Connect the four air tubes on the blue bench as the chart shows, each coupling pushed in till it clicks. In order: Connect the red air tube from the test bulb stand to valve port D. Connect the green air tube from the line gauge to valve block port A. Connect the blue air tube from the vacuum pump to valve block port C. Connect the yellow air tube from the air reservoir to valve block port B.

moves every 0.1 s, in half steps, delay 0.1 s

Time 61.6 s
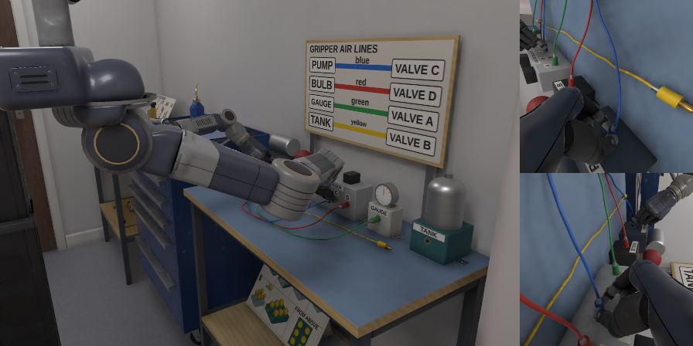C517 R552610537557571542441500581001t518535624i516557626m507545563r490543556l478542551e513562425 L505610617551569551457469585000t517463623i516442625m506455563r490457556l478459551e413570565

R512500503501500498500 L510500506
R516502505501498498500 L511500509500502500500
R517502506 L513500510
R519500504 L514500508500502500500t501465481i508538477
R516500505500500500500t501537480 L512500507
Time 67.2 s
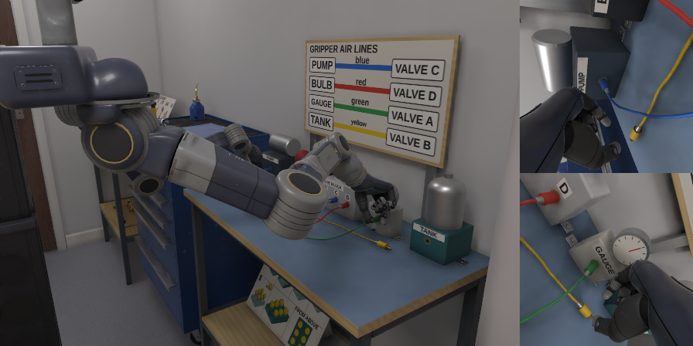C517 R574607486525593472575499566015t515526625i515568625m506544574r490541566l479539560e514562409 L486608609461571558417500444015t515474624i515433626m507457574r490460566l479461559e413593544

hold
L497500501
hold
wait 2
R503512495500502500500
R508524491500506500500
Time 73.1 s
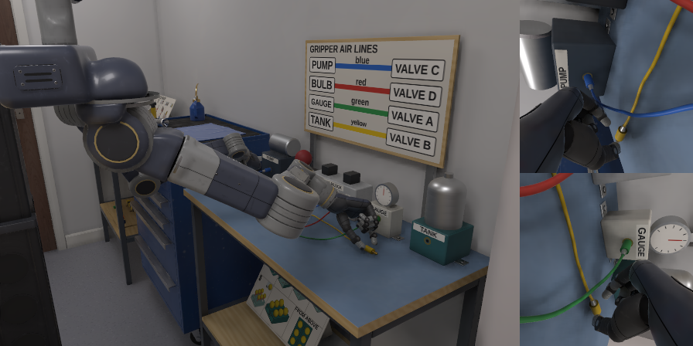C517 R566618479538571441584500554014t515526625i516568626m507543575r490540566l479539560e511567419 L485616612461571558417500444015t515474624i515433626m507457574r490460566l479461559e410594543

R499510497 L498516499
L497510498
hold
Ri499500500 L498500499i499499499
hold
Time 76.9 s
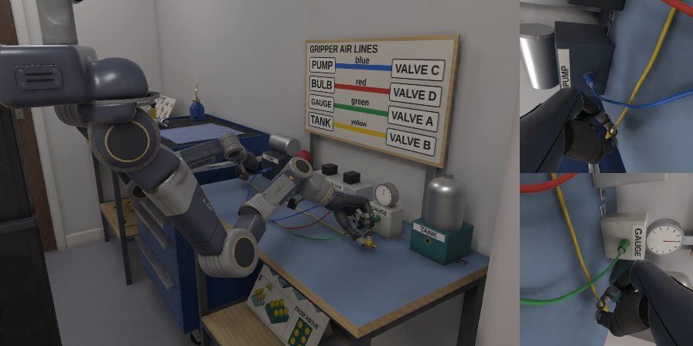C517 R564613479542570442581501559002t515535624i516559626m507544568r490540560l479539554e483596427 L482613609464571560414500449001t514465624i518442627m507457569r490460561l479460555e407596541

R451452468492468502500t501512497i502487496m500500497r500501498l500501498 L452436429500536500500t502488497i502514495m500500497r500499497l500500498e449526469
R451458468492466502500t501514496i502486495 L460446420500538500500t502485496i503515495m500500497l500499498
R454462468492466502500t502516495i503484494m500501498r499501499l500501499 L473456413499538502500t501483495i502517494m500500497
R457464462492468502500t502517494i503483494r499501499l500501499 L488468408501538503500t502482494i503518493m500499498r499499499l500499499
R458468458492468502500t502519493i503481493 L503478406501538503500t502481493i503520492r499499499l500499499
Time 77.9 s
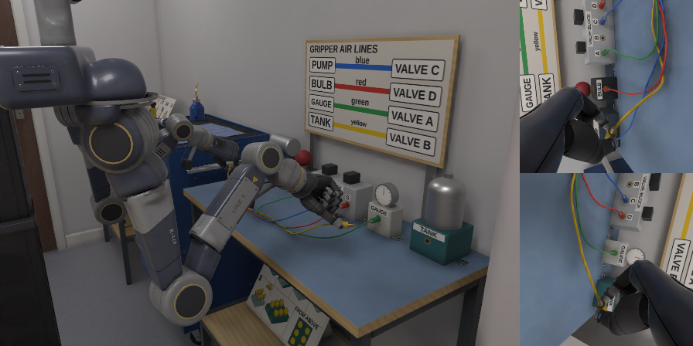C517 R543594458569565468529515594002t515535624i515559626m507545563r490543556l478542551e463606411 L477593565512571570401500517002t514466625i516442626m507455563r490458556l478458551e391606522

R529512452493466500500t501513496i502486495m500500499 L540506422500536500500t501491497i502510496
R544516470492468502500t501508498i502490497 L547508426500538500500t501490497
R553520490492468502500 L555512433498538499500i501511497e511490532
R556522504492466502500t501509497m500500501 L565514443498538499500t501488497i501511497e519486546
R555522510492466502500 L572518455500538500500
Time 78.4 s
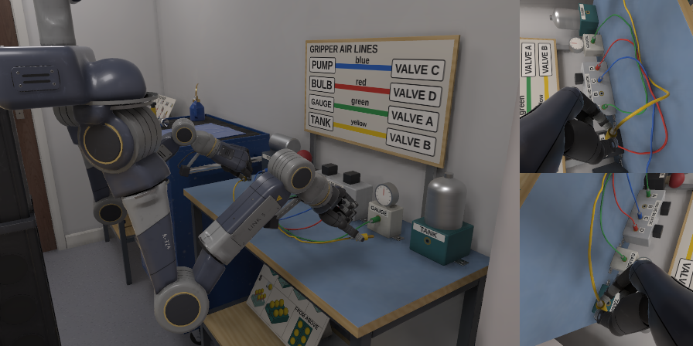C517 R553597448575565487498522598003t515534625i516559626m507545563r490543556l478542551e465605406 L490595543536571561414500551003t514467625i516442626m507455563r490457556l478458551e393606524

R556520513492466502500t500511497 L582522468500538500500t502487496i503513495
R556518515493466500500t500510497 L589526481498538499500t502485495i503515494
R558520521495466501500t501511497i501489496m500500499 L595528494498538499500t503483495i503516494
R560520525493468503500t502513496i502487495 L596528504499534497500t503482494i502518494
R562520528493472500500t502515495i502485495 L592526518499526497500t503480493i502519493
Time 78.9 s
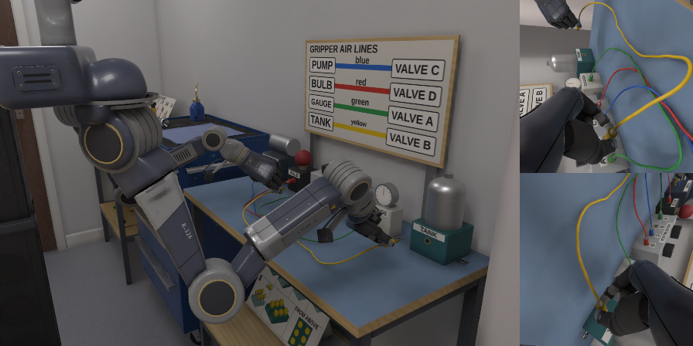C517 R569603453575566507466529590002t515534625i516559626m507545563r490543556l478542551e482598403 L515603535554572544437499578003t513467625i517443626m507455563r490457556l478458551e405598540

R561520530496476500500t502517494i503484494 L585524530499516497500i502520492
R554518530497486501500t502518494i503482494 L573520535499508497500
R545516530t502518493i503481493 L556518534
R533512522 L541512529
R521506515 L527508521
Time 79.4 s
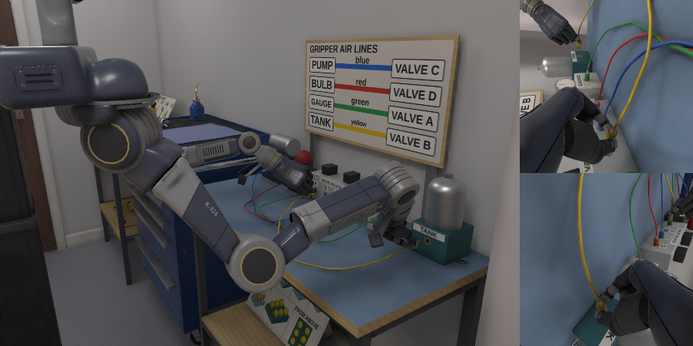C517 R586609462572568517451532581002t515535624i516559626m507545563r490543556l478542551e497586406 L537610541560571536449500586002t513466625i516443626m507455563r490457556l478458551e420587547

R509502508t502516495i503484494 Lt503483495i503517494
Rt501510497i502489496 L501498503t503488497i502512496
Rt501509498i501491497 L497498501t503490497i502510497
Ri501491497
Rm500500501r500500501
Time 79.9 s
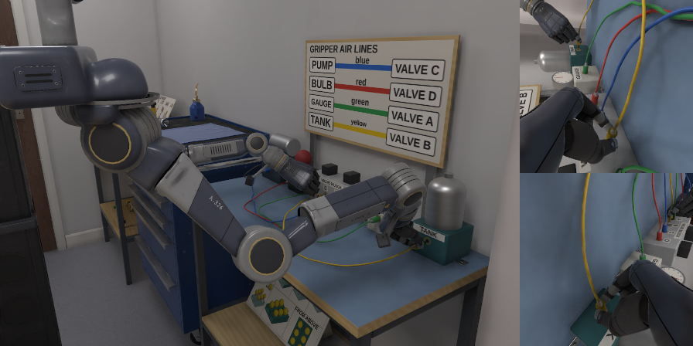C517 R589611464572568517451532581003t515534624i516559626m507545563r490543556l478542551e499584408 L541611544561571536449500586003t514467625i516442626m507455563r490457556l478458551e423585547

Lt501489497
R499498502 L500498500
R500498504 L502498501500498500500
R503496507501502498500 L505496503
R506496506 L506496506
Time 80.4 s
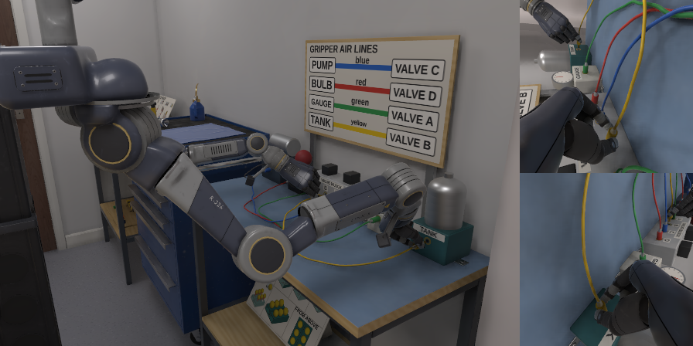C517 R589611464572567517451532581003t515534625i516559626m507545563r490543557l478542551e500584409 L542611544560571536449500586003t514467625i516442627m507455563r490457556l478458551e424585547

R506498506 L508496507
R506498506 L508498507
R506496506 L506498506
R504498505 L503498502
R505498503t501511497i502490497 L503498502
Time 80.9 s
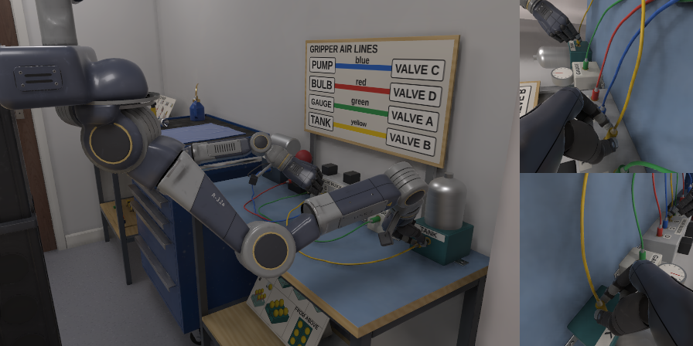C517 R591610466572567516452532582003t515534625i516559626m507545563r490543557l478542551e501583410 L544611546560571536448500586003t514467625i516442627m507455563r490457556l478458551e426583547

R503498502t500513496i502488496r500500499
Rt500514495i502487496 Lt500488496
Rt500516495i502485495m499500499 Lt500486496i501513496
Rt501518494i503482494 Lt501484495i502515495
Rt501518493i504481493 Lt501483494i503517493
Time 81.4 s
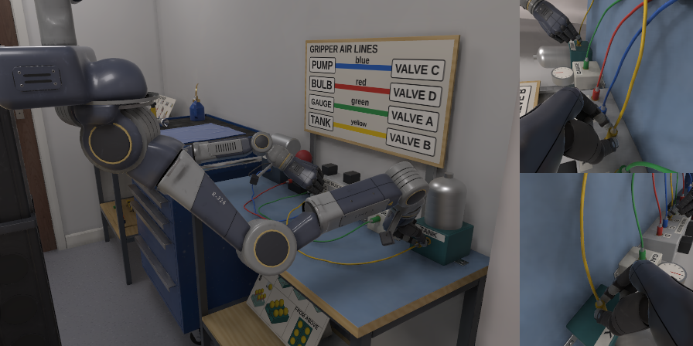C517 R592610466572567516452532582002t516535625i516559626m507545563r490543556l478542551e501582410 L545610546560571536448500586003t515466625i516442627m507455563r490457556l478458551e427582547

Ri503481493 Lt501482494i503519493
Rt502529487i504470486m500500501 Lt503470487i505529485m500500501r500500501l500500501
R502498501500498500500t504539478i506461476 L500498504t505459478i508540476
R505496503t505540478i508460476 L503498507i509540475
R508496507500498500500i508460475 L505500508500502500500t506459477m500500499r500499499l500500499
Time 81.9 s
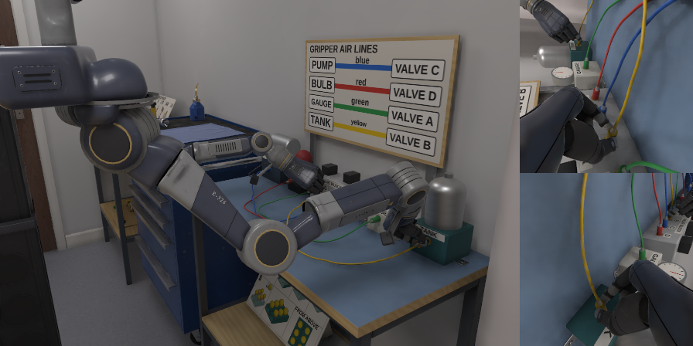C517 R592610466572567517452532582000t516536624i517559626m506545563r490543556l478542551e502582410 L545610546560571536448500586002t514466624i516443626m507455564r490458557l478458552e427582547

R510496506499496502500m500500499 L508500510500504500500i508540475
R514496508 L510500511500504500500t506460478
R514498508498498499500 L508500510
R510498506499498497500 L508500507501502498500
hold
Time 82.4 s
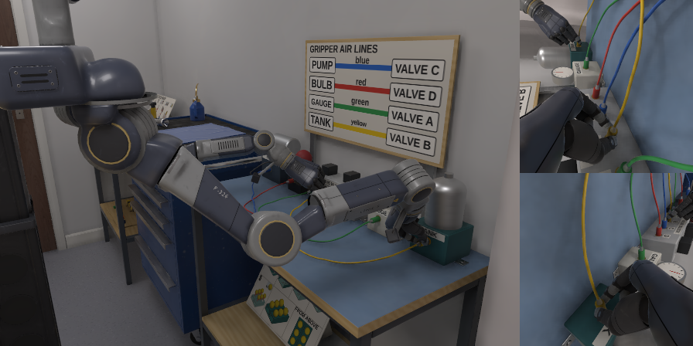C517 R593610467571569518449532580000t516537624i516559626m506545563r490543556l478542551e504579412 L546610547561572535451500587000t515464624i516442626m507455563r490457556l478458551e429581548

hold
L506500509
R510498506 L508500510
R514498508501498498500 L511500513500502500500
R515498509500496500500 L511500513
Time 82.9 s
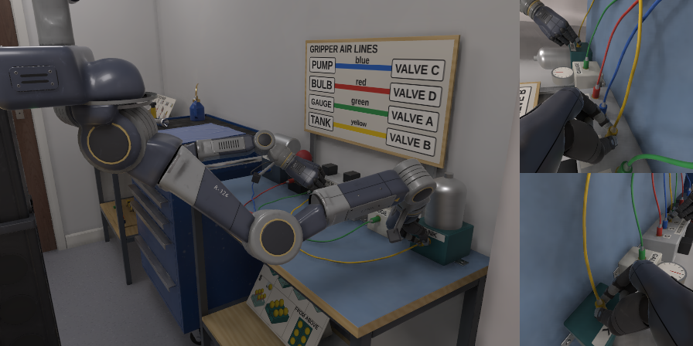C517 R594610467571568518449532580000t516537624i516559626m506545563r490543556l478542551e505578412 L546610547561571534451500587001t515464624i516442626m507455563r490457556l478458551e429580547

R515498509 L509500512501502498500
R515498509
R517500510 L511502513
hold
hold
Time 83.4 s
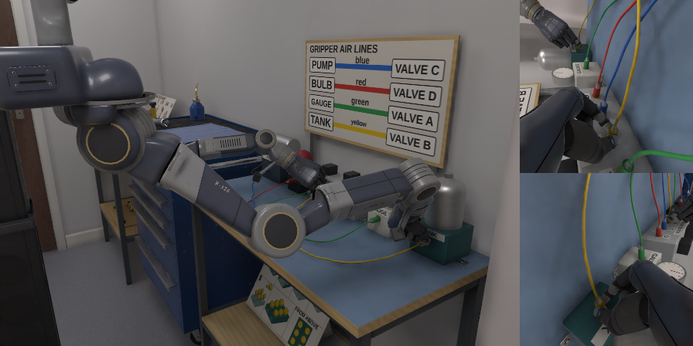C517 R595610467569569519447532578000t518537624i516559626m506545563r490543556l478542551e506576413 L547610548562571533453500588000t516464624i516442626m507455563r490457556l478458551e431579547

Lt503462479i508542474
hold
R512504507 L510502511
R505504503502504497500 L503502507501494498500
R497504501502508497500 L499504502501492498500
R491504499502508497500 L496504500500492500500e488504504
R489504498502506497500 L492502498500492500500
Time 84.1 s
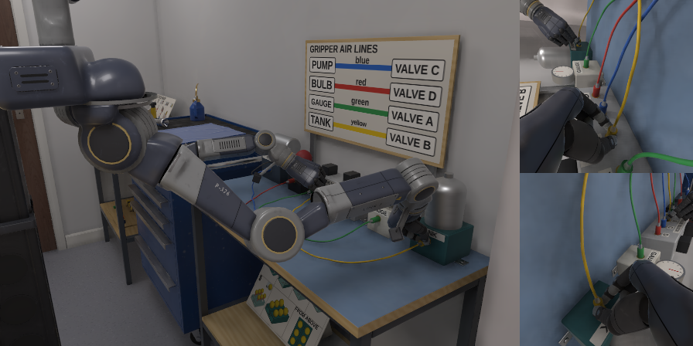C517 R595609468571568518449532580000t520537624i516558626m506545562r490543556l478542551e505578412 L547610548561571535451500587000t514464624i516442626m507455563r490457556l478458551e429580547

hold
R492502498 L494500499
Lt506466483i508540477
Lt505472488i506534483m500499499r499500499
Rt502530486i506468484 Lt503482493i504524490
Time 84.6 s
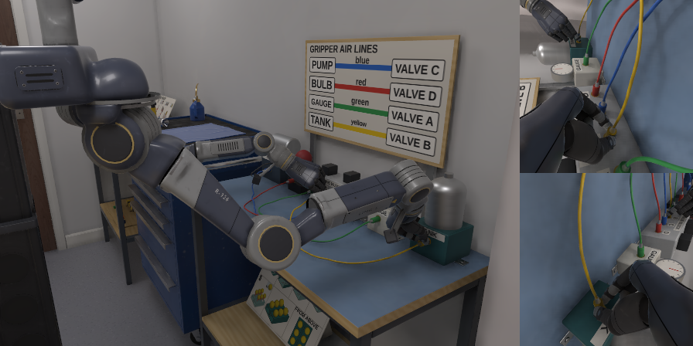C517 R594609468573567517452532582000t518537624i516558626m506545562r490543556l478542551e503580411 L546611548560571537448500585000t512463623i516441626m507455563r490457556l478458551e428581548

R494502499t501511496i502488496 L496500500t501493498i501508498m500500499r500500499
Rt500499500i500501500 Lt500500499i500499500m500501501r501500500
R496502500t500498500i500502500 L497500501t500501500i500498500
R494500499t500497500i500503500 L496498500t500502500i500497500
R487486494t500497499i499504499 L491486495t501503500i500497499
R481470489499500502500t499491499i499508499m500499505r500498503l500499504 L483474490t502510500i500491498m500499503r500501504l501502504
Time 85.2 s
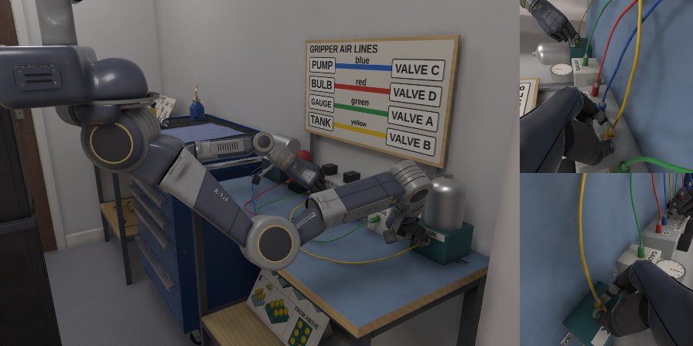C517 R594610467573567517452532582004t518534624i516561626m506545562r490543556l478542551e503581411 L546611547560571537448500585004t511466624i515439627m507455563r491457555l478458551e428581548

R471456482500502504500t498492500i500506499m500499504r500497504l500499503 L474460484498500503500t503508501i500493499m500501504l501503504
R460446478499502509500t498495501m500499507r500499505l501498506 L466452479496500507500t502505501i499496500m499501508r499502507l500501504
R449444476499502513500t498499501r500499503l500499503e500496477 L454446475494500510500m499501508r499500504l500500502
R439444477498502515500l500500503 L446446470493500512500t501500500i500501500m500500503r499499503l500500502
R430450488499502518500t499500500m500500502r500500502l500500502 L444448469492500514500m500500502r500500502
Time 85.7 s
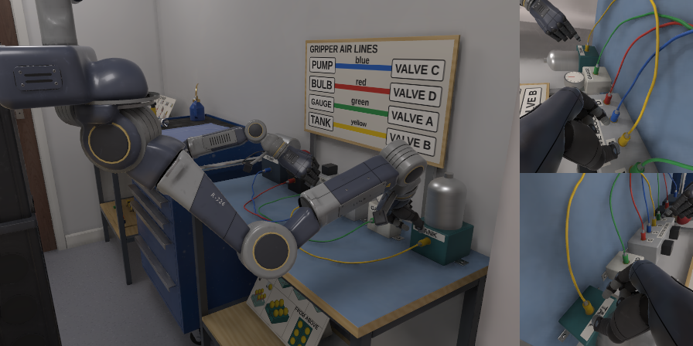C517 R586600463569570516451530582015t516526624i515568625m506543568r490541561l478540556e501582406 L540602543557574535448500585016t514475625i515431626m506457569r490459561l478460555e424581551

R429456501499502518500m500500502r500500502 L445452467492500514500m500500502r500500502l500500502
R437462508500502516500m500500502r500500502 L449458472493500512500i500501500
R443468510499502513500m500500502r500500502l501500501 L456464476494500510500m500500502r500501501l501500502e496488514
R453474509498500511500m500500502r500500502 L465472481495500509500r500501501
R463480508500500507500r500500502 L473478483497502505500
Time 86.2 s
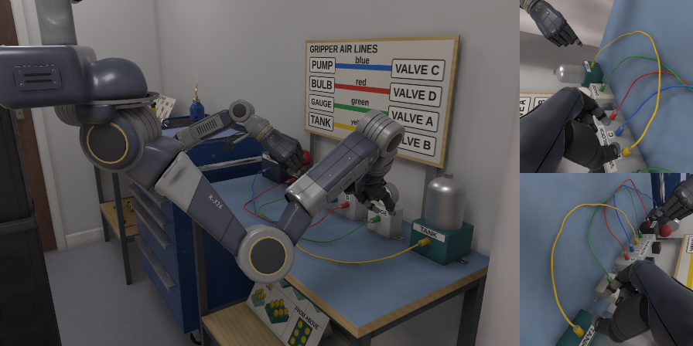C517 R567587462558580514449523583015t515526624i516568625m506543572r490540564l478539559e500583405 L524588534548583530448500585015t515474624i515432626m506457574r490458565l478460558e421579554

R477490503m500501502 L485488491r500501501l500500501
Rm500501501 L495496497499500502500
R498498499499500502500
hold
L497498501
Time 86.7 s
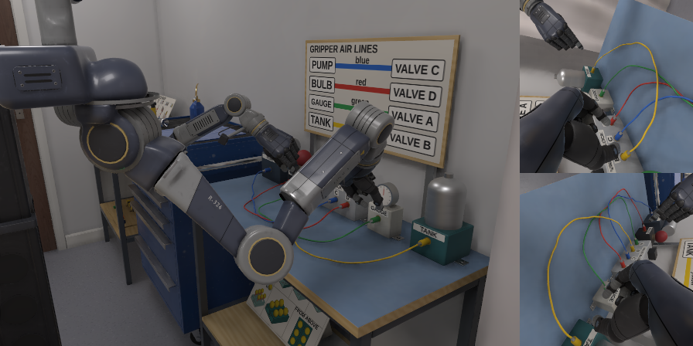C517 R562585463555583513448521583015t515526624i516568625m506543574r490540566l479540559e500583405 L521586532546585528448500586015t515474624i515432626m506457574r490460566l478460559e421579555

hold
hold
hold
L497498501
hold
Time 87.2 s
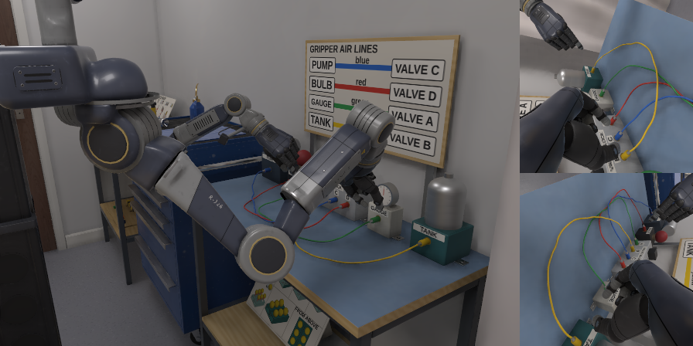C517 R562585463555583513448521583015t515526624i516568625m506544574r490540566l479540559e501583405 L520586532546585528448500586015t515474624i515432626m506457574r490460566l478460559e421579555

hold
hold
hold
hold
hold
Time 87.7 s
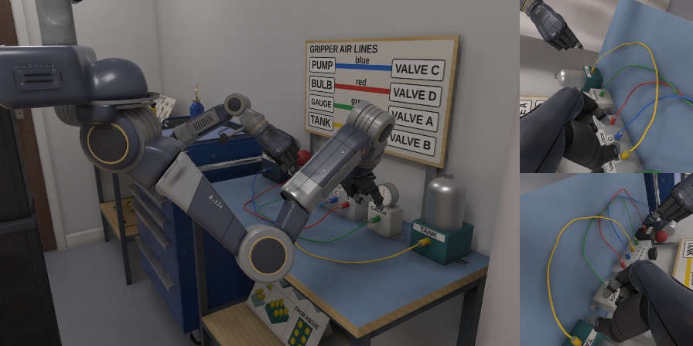C517 R562585463555583513448521583015t515526624i516568625m506544574r490540566l479540559e501583405 L520586532546585528448500586015t515474624i515432626m506457574r490460566l478460559e421579555

done
